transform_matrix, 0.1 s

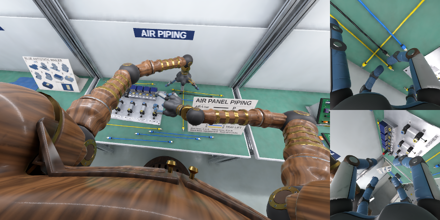R 497 150 277, 48 74 -48, -87 46 -16, 69, tips 0 -44 178, 45 0 179, 0 44 179, -44 0 179. L 802 44 89, 0 0 -100, -99 -13 0, 19, tips 0 20 163, 142 0 161, 0 -19 162, -142 0 161. Base. Camera 103 17 870, 49 13 -86, 25 -97 0
right matrix: -0.101 -0.873 0.477 0.497 -0.496 0.460 0.736 0.150 -0.862 -0.162 -0.480 0.277; gripper: 0.069; thumb: 0.000 -0.044 0.178; index: 0.045 0.000 0.179; middle: 0.000 0.044 0.179; ring: -0.044 0.000 0.179
left matrix: 0.127 -0.992 0.001 0.802 -0.992 -0.127 0.003 0.044 -0.003 -0.002 -1.000 0.089; gripper: 0.019; thumb: 0.000 0.020 0.163; index: 0.142 0.000 0.161; middle: 0.000 -0.019 0.162; ring: -0.142 0.000 0.161
base: 0.000 0.000 0.000

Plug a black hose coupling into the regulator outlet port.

right gripper: 0.070; middle: 0.000 0.045 0.179; ring: -0.045 0.000 0.179
left matrix: 0.127 -0.992 0.002 0.802 -0.992 -0.127 0.004 0.044 -0.004 -0.002 -1.000 0.089; gripper: 0.020; index: 0.147 0.000 0.157; middle: 0.000 -0.020 0.162; ring: -0.145 0.000 0.158
